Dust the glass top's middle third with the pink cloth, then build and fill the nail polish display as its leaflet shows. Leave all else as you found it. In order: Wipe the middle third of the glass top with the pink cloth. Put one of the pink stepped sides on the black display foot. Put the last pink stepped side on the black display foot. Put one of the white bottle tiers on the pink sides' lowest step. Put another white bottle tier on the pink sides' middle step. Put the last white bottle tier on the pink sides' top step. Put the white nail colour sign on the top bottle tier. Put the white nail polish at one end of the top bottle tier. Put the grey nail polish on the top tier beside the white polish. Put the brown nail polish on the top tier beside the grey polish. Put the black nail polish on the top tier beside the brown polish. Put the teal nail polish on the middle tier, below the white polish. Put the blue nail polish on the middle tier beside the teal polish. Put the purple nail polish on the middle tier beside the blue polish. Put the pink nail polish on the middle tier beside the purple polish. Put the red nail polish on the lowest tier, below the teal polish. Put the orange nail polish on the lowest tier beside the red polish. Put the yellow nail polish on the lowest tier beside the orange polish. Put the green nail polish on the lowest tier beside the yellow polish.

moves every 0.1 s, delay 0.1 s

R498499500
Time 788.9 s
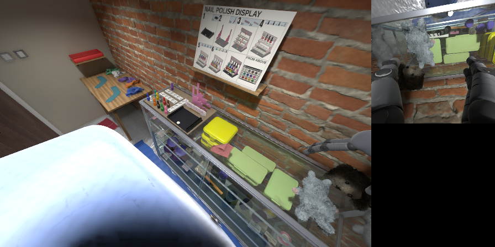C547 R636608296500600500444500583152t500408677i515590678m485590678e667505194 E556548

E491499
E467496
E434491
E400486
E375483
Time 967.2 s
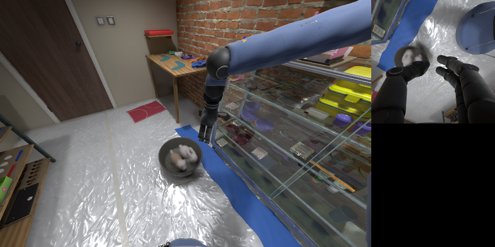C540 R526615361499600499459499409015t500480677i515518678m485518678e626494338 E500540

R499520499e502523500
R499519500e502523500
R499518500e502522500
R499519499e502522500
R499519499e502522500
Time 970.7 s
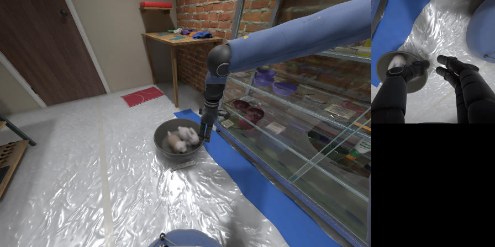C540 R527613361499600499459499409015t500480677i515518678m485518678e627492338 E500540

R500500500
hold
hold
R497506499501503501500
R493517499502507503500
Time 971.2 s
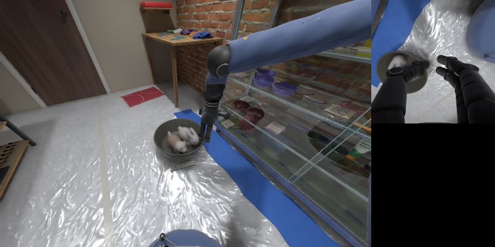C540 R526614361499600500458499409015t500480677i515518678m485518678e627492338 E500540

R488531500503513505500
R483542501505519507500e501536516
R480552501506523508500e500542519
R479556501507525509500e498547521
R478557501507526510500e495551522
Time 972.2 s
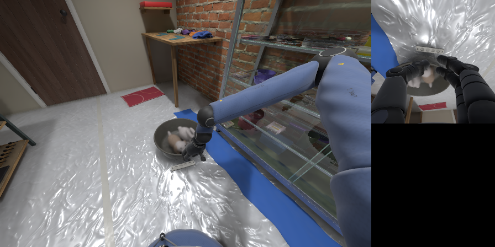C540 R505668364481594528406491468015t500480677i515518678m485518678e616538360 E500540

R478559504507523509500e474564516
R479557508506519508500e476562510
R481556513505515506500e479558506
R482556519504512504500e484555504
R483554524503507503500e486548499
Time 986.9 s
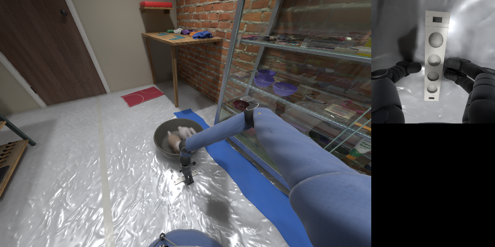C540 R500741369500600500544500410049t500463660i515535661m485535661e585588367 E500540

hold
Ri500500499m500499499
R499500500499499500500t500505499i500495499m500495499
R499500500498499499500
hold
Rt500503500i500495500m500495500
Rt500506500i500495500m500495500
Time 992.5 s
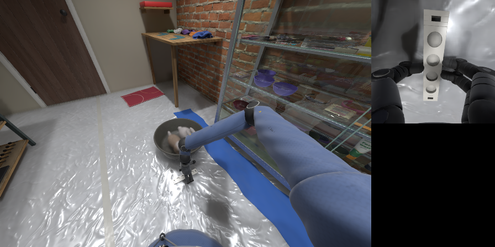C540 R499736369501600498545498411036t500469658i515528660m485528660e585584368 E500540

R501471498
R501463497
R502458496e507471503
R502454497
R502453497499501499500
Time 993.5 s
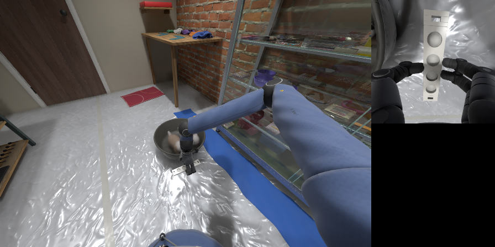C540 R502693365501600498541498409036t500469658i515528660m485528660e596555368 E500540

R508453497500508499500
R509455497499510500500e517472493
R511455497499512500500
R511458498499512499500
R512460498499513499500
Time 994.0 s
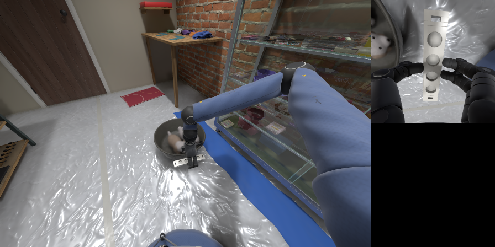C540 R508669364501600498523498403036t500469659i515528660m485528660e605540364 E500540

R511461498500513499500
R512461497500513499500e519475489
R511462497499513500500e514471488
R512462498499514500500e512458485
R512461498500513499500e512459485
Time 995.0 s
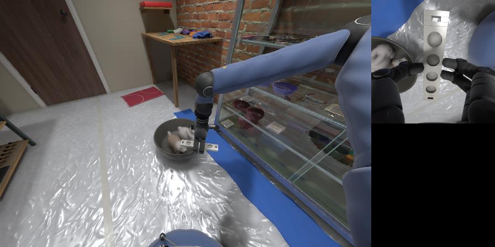C540 R520632361499600498477498403036t500469659i515528660m485528660e621507349 E500540

R509467498500511499500e511474483
R508473499499509500500e511486486
R506479499499507500500
R504485499500505500500
R501492499
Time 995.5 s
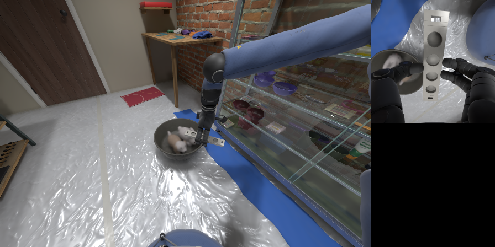C540 R524618361499600498461498408036t500469659i515528660m485528660e626498342 E500540

R500496499
hold
hold
hold
R500497500
R500494500e500496501
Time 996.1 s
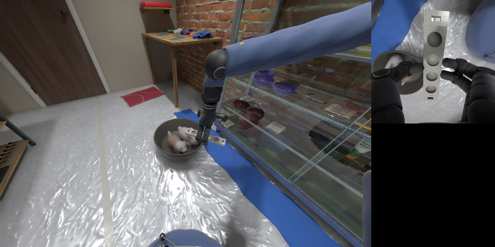C540 R525616360499600498460498408036t500469659i515528660m485528660e627497341 E500540

R499491499e500492501
R499487499e500490501
R500485499e501489501
R500480500e501484500
R499478499e500481500
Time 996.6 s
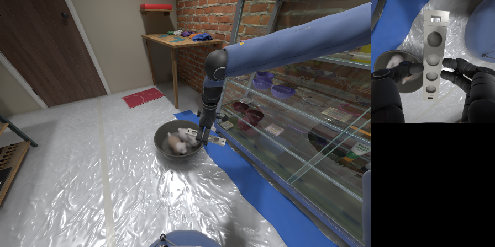C540 R525617360499600498460498408036t500469659i515528660m485528660e626498341 E500540

R499475499e500479500
R499472499e501477499
R500472500e501477499
R500472500e501477499
R499474499e501478500
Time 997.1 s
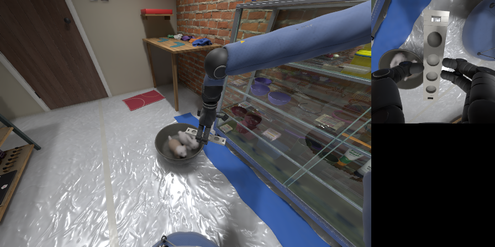C540 R525615360499600498460498408036t500469659i515528660m485528660e626496341 E500540

R499475499e501479500
R499476499e501480500
R500478500e501481501
R500477500e501480501
R499477499e501480501
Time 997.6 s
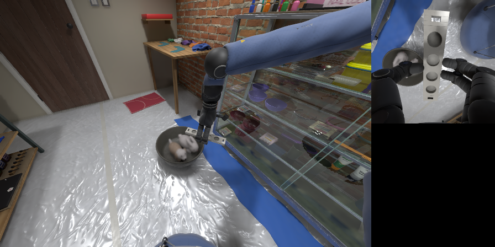C540 R525615360499600498460498408036t500469659i515528660m485528660e626497341 E500540

R499475499e501478500
R499475499e501478500
R500475499e501479500
R500475499e501479500
R499474499e501478500
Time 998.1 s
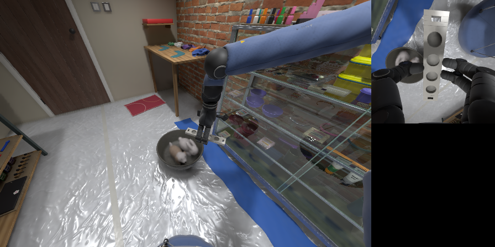C540 R525615360499600498460498408036t500469659i515528660m485528660e626496341 E500540

R499476499e500479500
R499475500e501479500
R499477500e501480500
R499476499e501480500
R500477499e501481500
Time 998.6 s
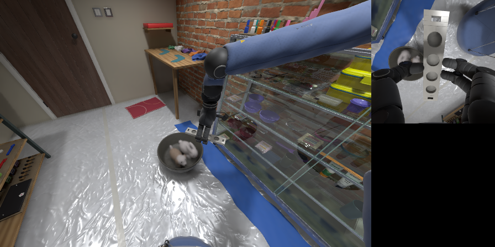C540 R525615360499600498460498408036t500469659i515528660m485528660e626496341 E500540

R500475499e501480500
R499475499e501479500
R499477499e501480501
R499476499e501479500
R499475499e501479500
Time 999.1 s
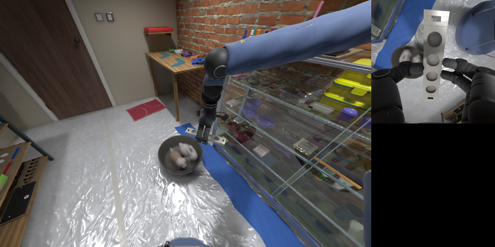C540 R525615360499600498460498408036t500469659i515528660m485528660e626496341 E500540

R499475499e501479500
R499476499e501479500
R500477499e501480500
R500475499e501479500
R499475499e501479500
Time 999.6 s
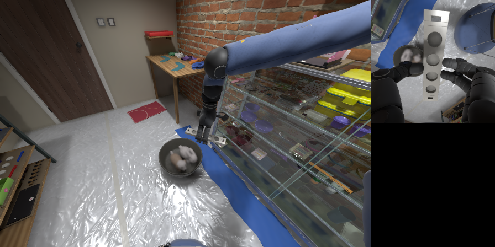C540 R525615360499600498460498408036t500469659i515528660m485528660e626496341 E500540

R499476499e501479500
R499476500e501479500
R499476500e501480500
R499477499e501481500
R499478499e501481501
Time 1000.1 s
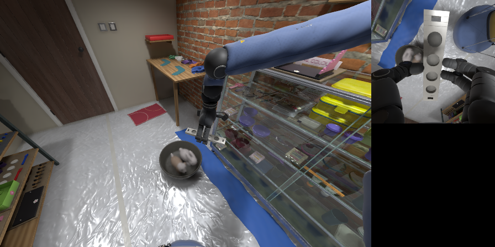C540 R525615360499600498460498408036t500469659i515528660m485528660e626498341 E500540

R499481499e501482502
R499485499e501486502
R499488499e501491501
R499492499e501494499
R499494499e502498499
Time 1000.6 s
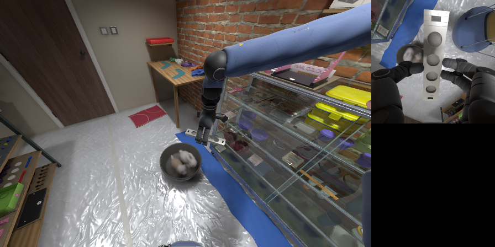C540 R525617360499600498460498408036t500469659i515528660m485528660e626497341 E500540

hold
hold
hold
hold
R499496499
R499493499e501496500
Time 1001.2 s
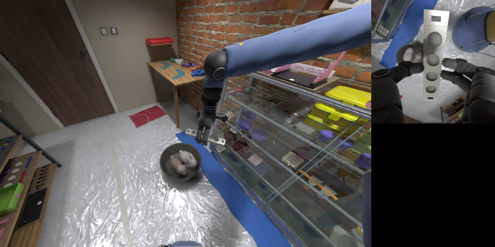C540 R525617360499600498460498408036t500469659i515528660m485528660e626497341 E500540

R499489499e501492500
R499486499e501489500
R499484498e502488500
R499480499e502484500
R499477499e502480500
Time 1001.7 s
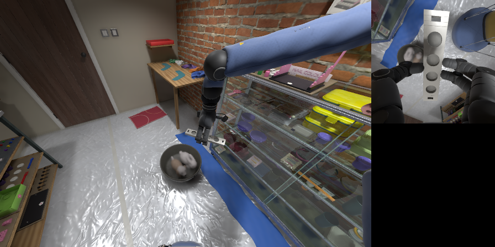C540 R524617360499600498460498408036t500469659i515528660m485528660e626497341 E500540

R499474499e502478499
R499471499t500505498m500497499e502477498
R499472499e502478498
R499473499e502479499
R499475499e502480500
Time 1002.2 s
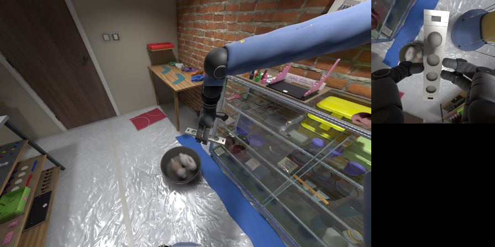C540 R524615360499600498460498408036t500469658i515528660m485528660e626496341 E500540

R499476499e501480500
R499477499e501480500
R499477499e502480500
R499476499e502479500
R499476499e502479500
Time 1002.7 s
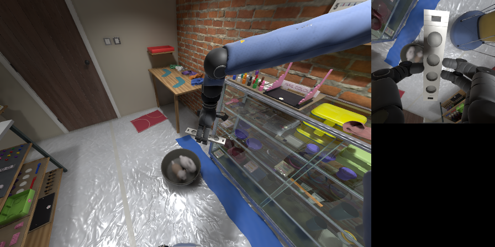C540 R524615360499600498460498408036t500469658i515528660m485528660e626496341 E500540

R499475499e502479500
R499474499e502478500
R499474498e502478499
R499475498e502479499
R499476499e502480500
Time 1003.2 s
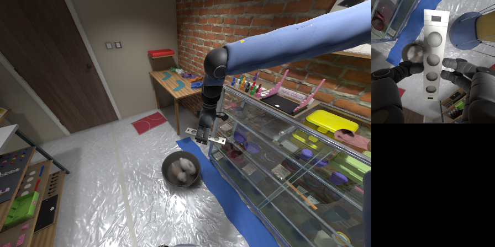C540 R524615360499600498460498408036t500469658i515528660m485528660e626496340 E500540

R499476499e502480500
R499477499e501480500
R499475499e502479500
R499474499e502479500
R499476499e502480500
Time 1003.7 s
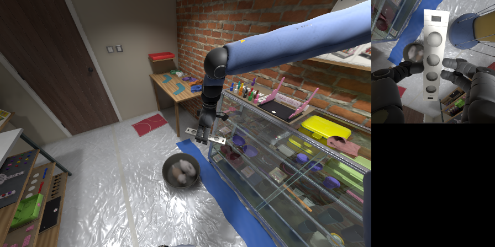C540 R524615360499600498460498408036t500469658i515528660m485528660e626496340 E500540

R499477499e501480500
R499476499e501479500
R499475498e502478500
R498475498e502479500
R498474499e502479500
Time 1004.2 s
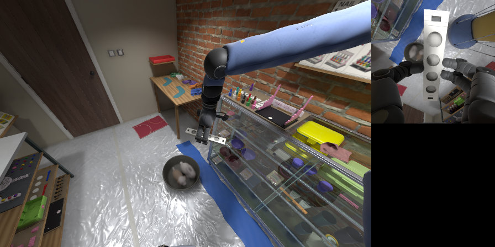C540 R524615360499600498460498408036t500469658i515528660m485528660e626498340 E500540

R499475499e502479500
R499475499e502479500
R499476498e502479500
R499474499e502478499
R499475499e502479500
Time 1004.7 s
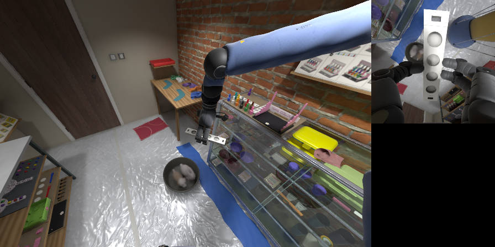C540 R524615360499600498460498408036t500469658i515528660m485528660e626498340 E500540

R498475499e502479500
R498475498e502479500
R499476498e502479500
R499477499e502480500
R499480499e501481501
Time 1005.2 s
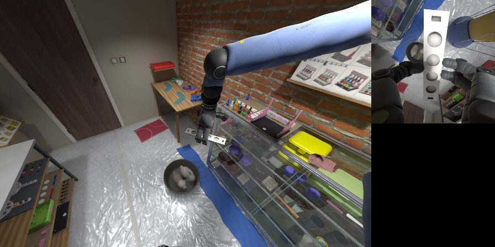C540 R524616360499600498460498408036t500469658i515528660m485528660e625497340 E500540

R499483498e501484501
R499487498e502489501
R498489499
R498493499
hold
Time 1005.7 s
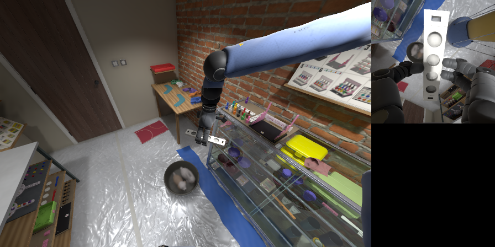C540 R524617360499600498460498408036t500469658i515528660m485528660e625497341 E500540

hold
hold
hold
B503500497
B508500493
B513500489
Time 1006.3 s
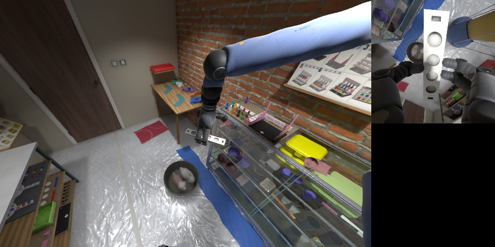C540 R524616360499600498460498408036t500469658i515528660m485528660e625497342 E500540

B518500485
B523499481
B528499477
B533499474
B536499471
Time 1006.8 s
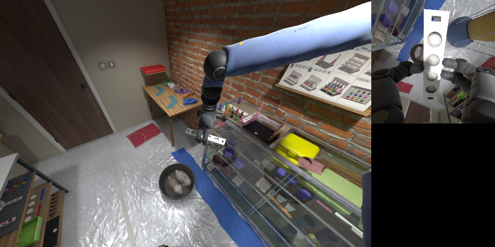C540 R524616360499600498460498408036t500469658i515528660m485528660e626497341 E500540

B540499467
R499498498 B543499464
B546498462
B548498460
B550498459
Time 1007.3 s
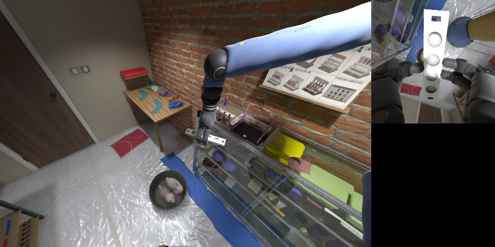C540 R525616360499600498460498408036t500469658i515528660m485528660e626497341 E500540

B550498458
B552497457
B552498458
B551498458
B550498458
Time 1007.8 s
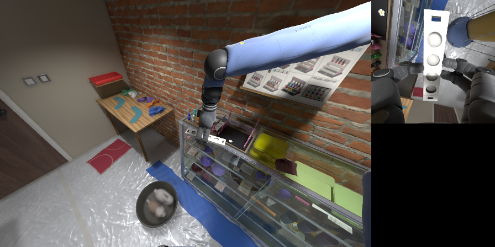C540 R525616360499600498460498408036t500469658i515528660m485528660e626497340 E500540

B548498460
B547498462
B544498464
B542498465
B537499469
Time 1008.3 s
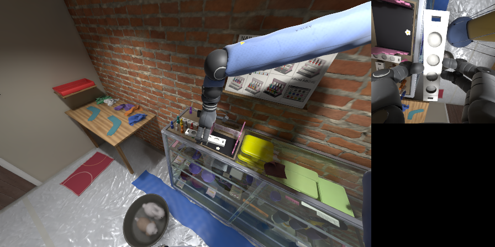C540 R524616359499600498460498408036t500469658i515528660m485528660e624497339 E500540

B534499472
R498498497500500499500 B530499476
R498498498 B525499479
B520500483
B516500487
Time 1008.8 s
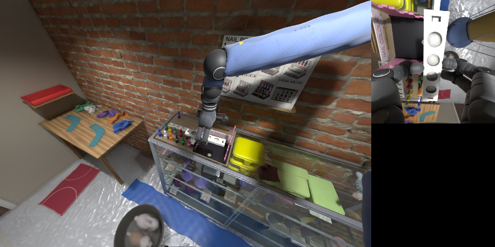C540 R524616359500600497460498408036t500469658i515528660m485528660e625497340 E500540

B511500492
B505500496
hold
hold
hold
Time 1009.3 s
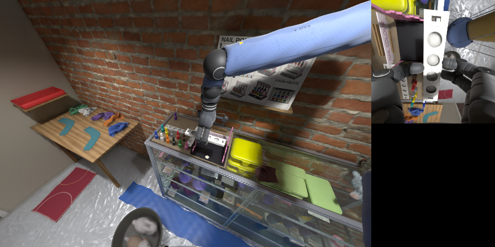C540 R524616359500600498460498408036t500469658i515528660m485528660e625497341 E500540

hold
hold
R501504500
R503510498
R506518498
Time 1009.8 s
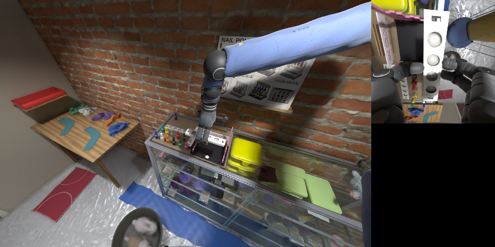C540 R525619360500600497460498409036t500469658i515528660m485528660e626498341 E500540

R508523499
R510530499e511522504
R512535500501501500500e513523503
R511536500e512525504
R509533501e510525504
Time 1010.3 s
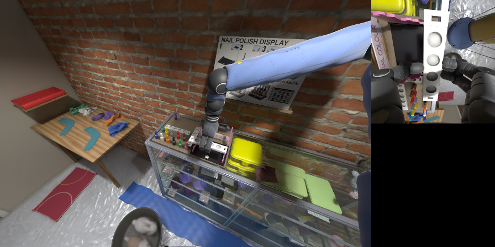C540 R532637360500600498459498409036t500469658i515528660m485528660e629509344 E500540

R506528502e507522504
R503525503e504520505
R501519502e503515504
R501513502e503511502
R500506500e504507500
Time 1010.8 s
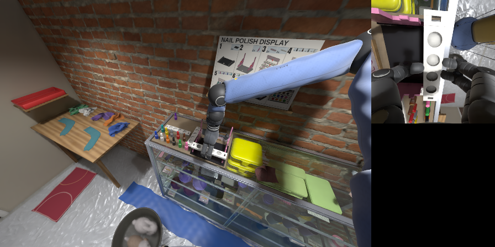C540 R534648362500600498459498409036t500469658i515528660m485528660e630518347 E500540

R499501499e504504499
Re503502499
hold
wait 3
R498498498
hold
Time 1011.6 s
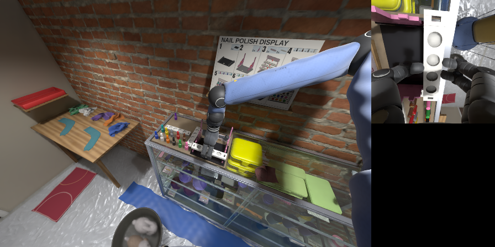C540 R534649362500600498459498409036t500469658i515528660m485528660e630518347 E500540

hold
hold
R499499500500500501500
R499501501
R499502501
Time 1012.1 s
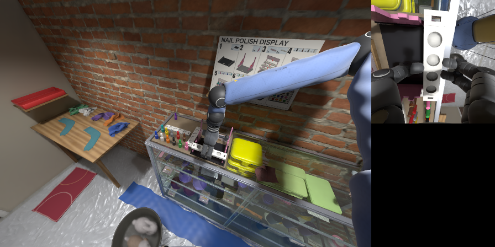C540 R533650363499600498459498409036t500469658i515528660m485528660e630519347 E500540

R499502502
R500501502
R500501501
R500502501
R499503500
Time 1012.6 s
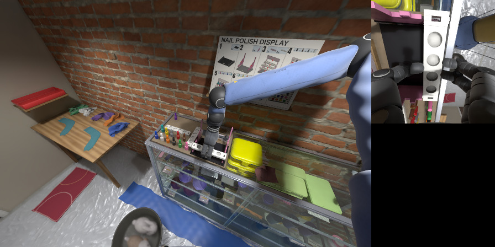C540 R534651364499600498459498409036t500469658i515528660m485528660e630520347 E500540

R499504499
R499504498
R499504499
R498504499
R498503499
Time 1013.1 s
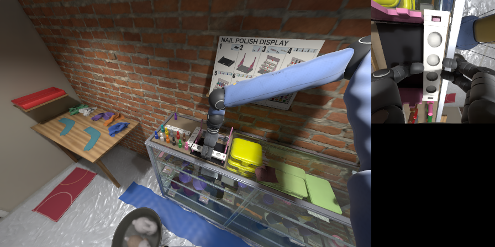C540 R534654364499600498459498409036t500469658i515528660m485528660e630522348 E500540

R499501498
hold
hold
hold
R498499497
R497499495
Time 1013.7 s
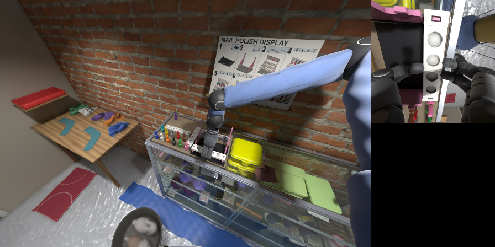C540 R534654364499600498459498409036t500469658i515528660m485528660e630523348 E500540

R496499493
R496498492
Rt500505499
Rm500499500
R498499498
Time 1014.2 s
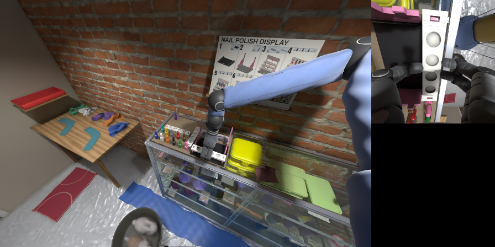C540 R533654362499600498459498409036t500467659i515526660m485526659e630522348 E500540

R499499500e504499498
R499499500
R499499499500500500500t500506498
Rm500498499
hold
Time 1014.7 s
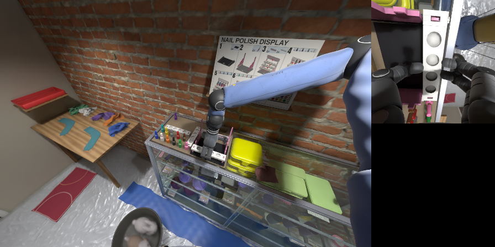C540 R533654363498600498459497409036t500468659i515527660m485527660e630522348 E500540

Rt500504499i500498500
Rt500501500i500499500m500499500
R499499499500500500500t500499500i500501500m500501500
Rt500498500i500502500m500502500
Rt500496500i500504500m500504500
Rt500495500i500504500m500505500
Rt500495502i500506501m500506501
Rt500498501
Rt500500501m500503501
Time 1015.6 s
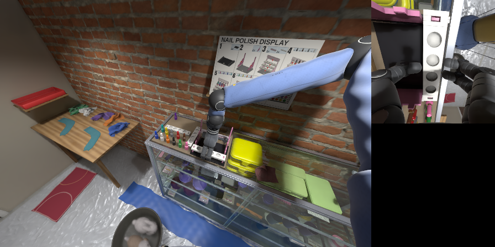C540 R534654363498600498459497409048t500462660i515533661m485533660e630522348 E500540

R498499498i500502501
R498497498m500501501
R499490499
R499481499
R499470499
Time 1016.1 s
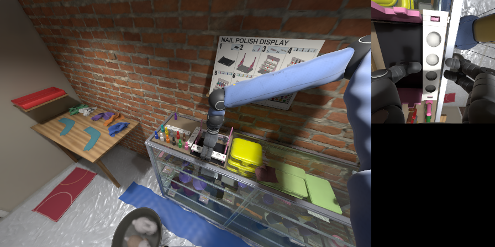C540 R534652363498600498459497409050t500463660i515535662m485535662e631520347 E500540

R498462499e506478489
R498463499e505478489
R498471499e504483491
R499484499
hold
